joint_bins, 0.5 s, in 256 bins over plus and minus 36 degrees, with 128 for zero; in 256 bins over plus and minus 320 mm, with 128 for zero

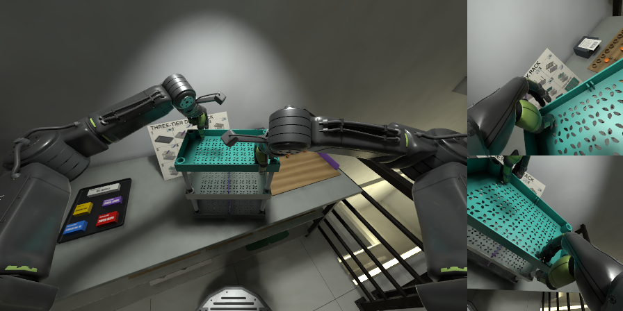R joints 92 34 -78 125 61 -100 85, 430 -82 344, 0 -2 -100, 100 0 0, 24, tips 15 26 124, 24 65 125, 7 66 125, -10 41 60, -22 40 54. L joints 89 30 -76 86 59 -80 55, 612 118 341, 0 -3 -100, -100 0 0, 23, tips 15 -28 125, 24 -66 125, 6 -66 125, -10 -41 60, -22 -40 55. Torso joints 475. Base. Head 0 43. Camera 108 0 689, 73 0 -68, 0 -100 0

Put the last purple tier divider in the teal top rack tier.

132 127 132 126 133 125 126 62 128 128 128 128 128 128 128 128 128 128 128 128 128 128 128 132 127 131 126 131 124 125 63 128 128 128 128 128 128 128 128 128 128 128 128 128 128 128 128 128 128 128 128 128
